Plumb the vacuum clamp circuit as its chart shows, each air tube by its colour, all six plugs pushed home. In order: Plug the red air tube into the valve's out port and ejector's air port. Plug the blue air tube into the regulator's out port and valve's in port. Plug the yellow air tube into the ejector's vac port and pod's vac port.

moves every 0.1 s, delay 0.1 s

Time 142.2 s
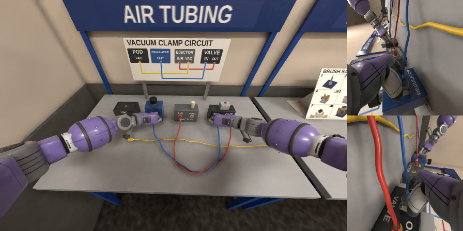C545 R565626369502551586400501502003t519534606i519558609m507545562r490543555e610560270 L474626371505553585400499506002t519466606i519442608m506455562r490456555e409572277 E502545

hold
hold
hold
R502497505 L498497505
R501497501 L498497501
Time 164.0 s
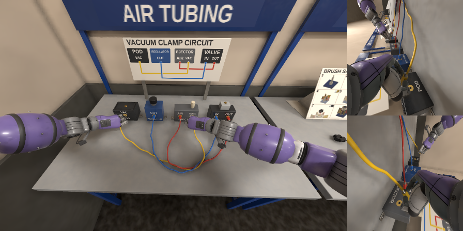C545 R530619357502554584400500503003t517534606i518558608m507545562r490543555e605568269 L430619359502554584400500503003t517466606i518442608m506455562r490457555e389542268 E502545

hold
hold
Rt502505498
hold
hold
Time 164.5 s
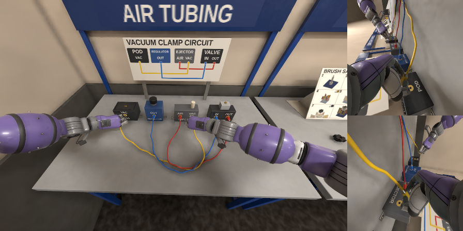C545 R530619357502554584400500503003t517534606i518558608m507545562r490543555e605568269 L430619359502554584400500503003t517466606i518442608m506455562r490457555e389542268 E502545

hold
hold
hold
hold
hold
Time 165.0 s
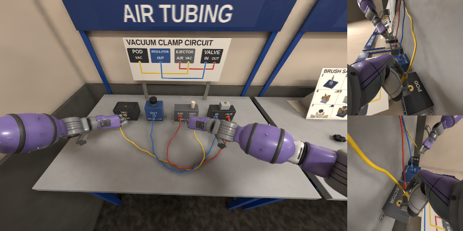C545 R530619357502554584400500503003t518534606i518558608m507545562r490543555e605568269 L430619359502554584400500503003t517466606i518442608m506455562r490457555e389542268 E502545

hold
hold
hold
hold
hold
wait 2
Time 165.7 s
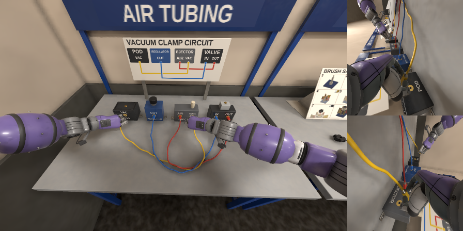C545 R530619357502554584400500503003t518534606i518558607m507545562r490543555e605568269 L430619359502554584400500503003t517466606i518442608m506455562r490457555e389542268 E502545

hold
hold
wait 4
Rt500506497
hold
hold
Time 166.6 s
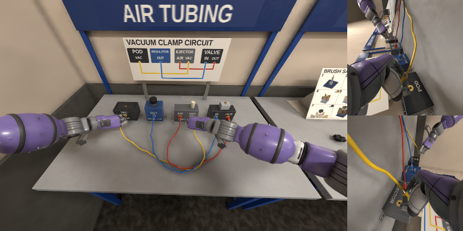C545 R530619357502554584400500503003t518534606i518558607m507545562r490543555e605568269 L430619359502554584400500503003t517466606i518442608m506455562r490457555e389542268 E502545

hold
hold
hold
hold
hold
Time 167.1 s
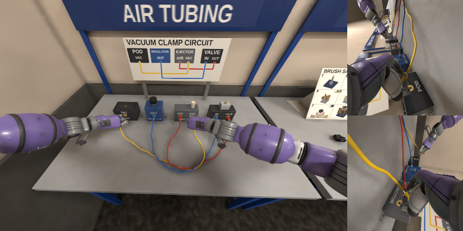C545 R530619357502554584400500503003t518534606i518558607m507545562r490543555e605568269 L430619359502554584400500503003t517466606i518442608m506455562r490457555e389542268 E502545

hold
hold
hold
hold
hold
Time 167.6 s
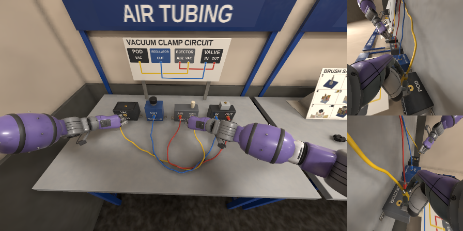C545 R530619357502554584400500503003t518534606i518558608m507545562r490543555e605568269 L430619359502554584400500503003t517466606i518442608m506455562r490457555e389542268 E502545

hold
R499502501496499500500 L500502502496501500500
R499504502492499500500 L500503503492502500500
R499505504487499500500t500507497 L501504505487504501500i502509494
R499507504483499500500t500506497 L500507505484505502500t500495498i502508495e517487525
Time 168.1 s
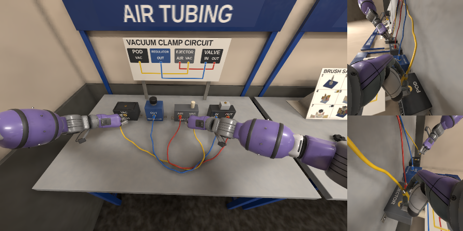C545 R529621357501563578400500501003t518534606i518558608m507545562r490543555e604561276 L430621359505563578400500506003t517466606i518442607m506455562r490457555e392538274 E502545

R500506506483499500500t501508496i502491495 L499506506484505502500e518492523
R499507505483499500500t501509495i502490494 L500507505484504501500e520495522
R500506505484500500500t501511494i502488493 L500505507485504501500t500493497i502509494e522499522
R504505509486501500500t501513493i503487492e453450532 L500506507485504502500t500492496i502511493e522505521
R504504509490501499500t501511494i502489493e463472520 L500506507489503502500t499495498i500507496e518508516
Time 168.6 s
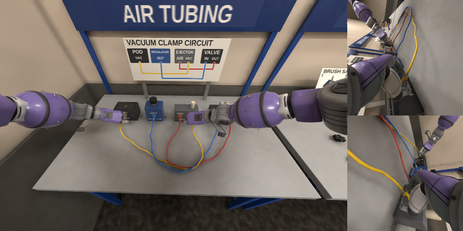C545 R529625360499582557400499500002t517534606i518557607m507545562r490543555e587532295 L430625362509583556401500515003t517466606i521443607m506455562r490457555e403538286 E502545

R502504505494500499500t501509495i502490494e479490510 L501504507495501501500t500495498e512508509
R501502503t500505498i501493497e491498504 L501501504498500500500e506506504
Re496500501
R500501499499500499500i501493496
hold
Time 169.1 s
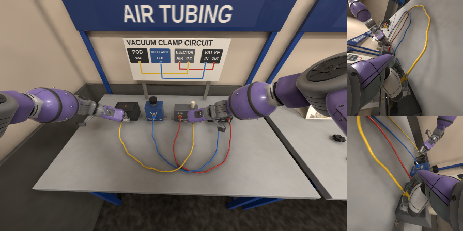C545 R530627362500585552400500501003t517534606i518558608m507545562r490543555e581530297 L430627364508586551401500516003t517466606i518442607m506455562r490457555e406540288 E502545

hold
hold
R501500501t501506497 L500500502500499500500
R502500503e502503500 L500502503500497500500t501494497i502508495
R502501504 L500502504500497500500
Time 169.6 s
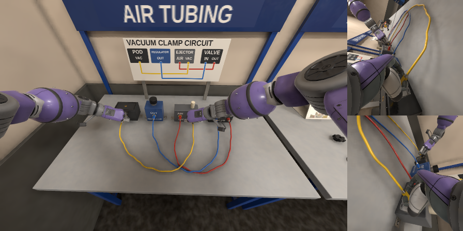C545 R530627362501585552400500500003t517534606i518558608m507545562r490543555e580529298 L430627364508586551401500515003t517466606i518442607m506455562r490457555e407540289 E502545

R502501504 L500501505e500505499
R500499505 L501499505500499500500e500506499
R500499505 L499500504
R500499504 L499498504
R501499505t500507496i502492495 L501499503
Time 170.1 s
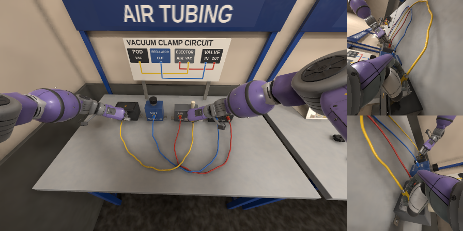C545 R530626364500586552400500500003t518534606i518558607m507545562r490543555e579530298 L431627367506586551401500512003t517466606i519442607m506455562r490457555e407542289 E502545

R501498505505500500500t500509495i502490494 L501498503504500500500e494504494
R500499504511500500500t499511495i502488493 L500499502510500500500e485507486
R501499503515500500500t499512494i503487492 L499499501514500499500t500493497i501509495
R501498503516500500500t499514493i503485491 L500499501516500499500t500494497i501508495
R502498503517500500500t499516491i504484490 L500498502517500500500t500492496i501509494
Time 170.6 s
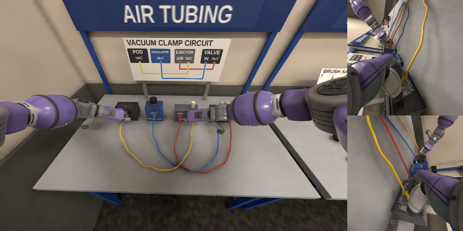C545 R530626365500576565400500500002t520534605i518558607m507545562r490543555e589539294 L431626368507577564401499512003t518467606i519442607m506455562r490457555e402545284 E502545

R502498503517500500500 L500498502517500500500t500490495i502511494
R502499503517500499500 L500499501517500499500t499488494i502512493
R502499503517500499500 L500499501516500499500t499486492i502514491
R503501502512501500500 L500499501512500499500t499484491i499515490
Lt499483491
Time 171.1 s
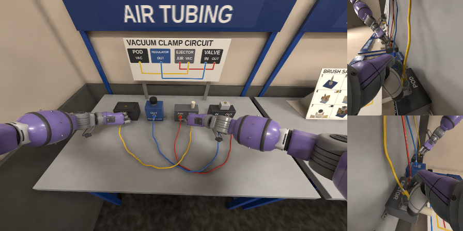C545 R531625367501552585400501501002t519535605i518558607m507545562r490543555e599567276 L431625369507553585401496511003t520467607i520443607m506455562r490457555e395554273 E502545

R501500501t499513494i503486491 Lt499483490
Rt499514493i503484490
Rt500515492i504484489
hold
hold
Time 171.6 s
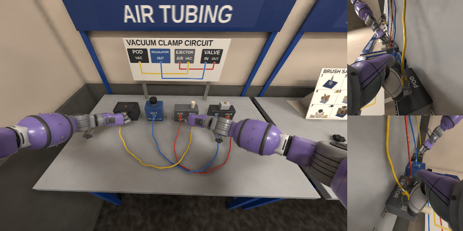C545 R531624367502551586400501501002t519535605i518558607m507545562r490543555e599568275 L431625369507551585401496511003t520467607i520443607m506455562r490457555e395555273 E502545

hold
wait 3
R499501498
R499501496
R500501494t499513494i503485490
R500500494t499508497i503489493
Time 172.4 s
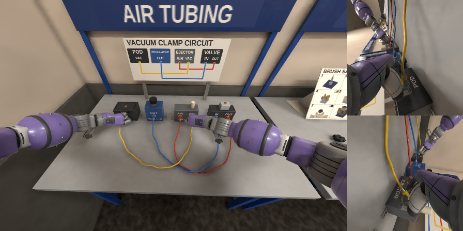C545 R531625366502552586400501501002t518535605i518558607m507545562r490543555e600569274 L431625369507551585401496511003t520467607i520443607m506455562r490457555e395555273 E502545

R500500496t499504498i502492495
hold
Rt501505498
hold
hold
